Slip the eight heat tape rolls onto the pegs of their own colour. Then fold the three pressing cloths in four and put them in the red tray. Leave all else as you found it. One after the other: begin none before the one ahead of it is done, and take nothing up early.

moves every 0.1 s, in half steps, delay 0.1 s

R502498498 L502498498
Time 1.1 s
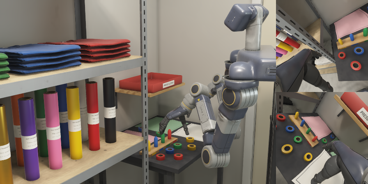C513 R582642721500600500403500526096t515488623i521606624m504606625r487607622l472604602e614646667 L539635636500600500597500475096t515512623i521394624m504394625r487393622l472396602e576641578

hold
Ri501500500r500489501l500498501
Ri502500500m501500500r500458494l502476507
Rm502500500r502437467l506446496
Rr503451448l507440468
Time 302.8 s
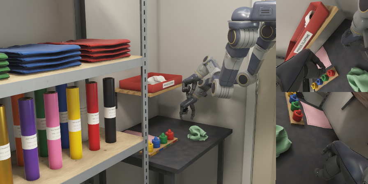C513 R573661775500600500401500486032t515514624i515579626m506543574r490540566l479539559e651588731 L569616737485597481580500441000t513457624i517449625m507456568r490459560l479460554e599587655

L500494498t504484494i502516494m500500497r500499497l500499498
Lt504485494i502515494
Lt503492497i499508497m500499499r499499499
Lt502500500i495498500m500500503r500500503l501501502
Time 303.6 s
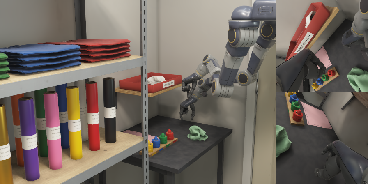C513 R573661775500600500401500486032t515514624i515579626m506543574r490540566l479539559e651588731 L569615737486597481580500441000t509459624i517452625m507457572r490459564l479461558e599587655

Ll500500502
Lt506492498i501505498l500500501
Lt506489497i501508497m500500498r500499498l500499498
Lt507483494i502514494m500500497r500500497
Lt508483494i503515494m500500497r500500497l501500497
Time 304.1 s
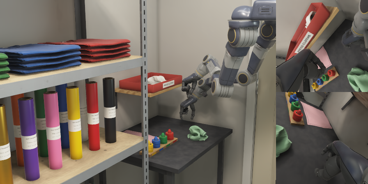C513 R573661775500600500401500486032t515514624i515579626m506543574r490540566l479539559e651588731 L569615737486597481580500441000t509455623i519452625m507456571r490460563l479460557e599587655

Lt507486495i500512494m500500497r500500497l501499498
Lt505505502i497494502m500500497l500500498
Lm499500500r500499500l500500501
Lm500500503r500500503l500501502
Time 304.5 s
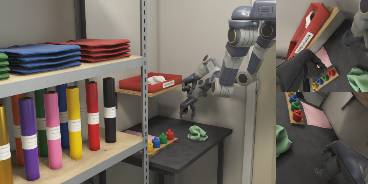C513 R573661775500600500401500486032t515514624i515579626m506543574r490540566l479539559e651588731 L569615737486597481580500441000t509453623i519454624m506456568r490459561l479460555e599587655

Lm500500504l500501503
Lm500500504r500500503
Ll500500502
Lr500500502
hold
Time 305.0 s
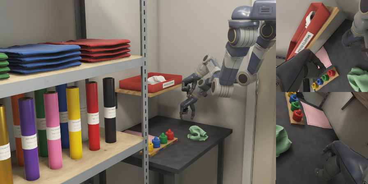C513 R573661775500600500401500486032t515514624i515579626m506543574r490540566l479539559e651588731 L569615737486597481580500441000t508454623i518454624m506456574r490460566l479461559e599587655

hold
hold
hold
hold
Lm500500501
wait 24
Lt506503502i499495502
Lt507511503i499487503m500500506
Lt506523505i498466505m499493527
Lt504542504i500453503m499467545
Lt504539500i504455497m500445540
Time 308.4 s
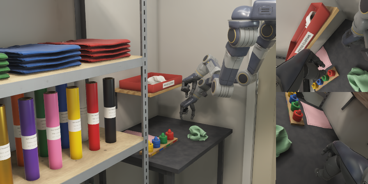C513 R573661775500600500401500486032t515514624i515579626m506543574r490540566l479539559e651588731 L569615737486597481580500441027t513477628i516422629m505448605r490460566l479461559e599587655

Lt502534496i506474496m501452521
Lt502521496m501474504
Li503493498m501487500
Li502496499
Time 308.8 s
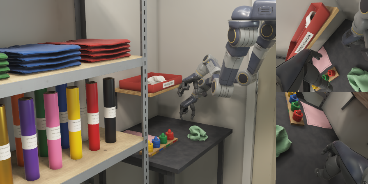C513 R573661775500600500401500486032t515514624i515579626m506543574r490540566l479539559e651588731 L569615737486597481580500441096t515511623i523396625m506398626r490460566l479461559e599587655

L502500496500502500500t500495501i501504500m500505499
L506506494502508498500t500486501i500512500m500511499
L509514489504514496500t500485501i500511500m500511500
L513520487504522494500t500495500i500507499
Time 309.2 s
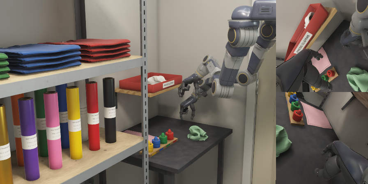C513 R573661775500600500401500486032t515514624i515579626m506543574r490540566l479539559e651588731 L570617737486597482577499436078t515499625i523407626m506406625r490460566l479461559e599588652

L517524487504528492500t500497500m500505500
L519526485505532492500t500496500m500502500
L519528485507532492500t500489500i500503500m500504500r500500498l500500499
L517526483505532492500t500498500i500501500m500502500r499500500l501500500
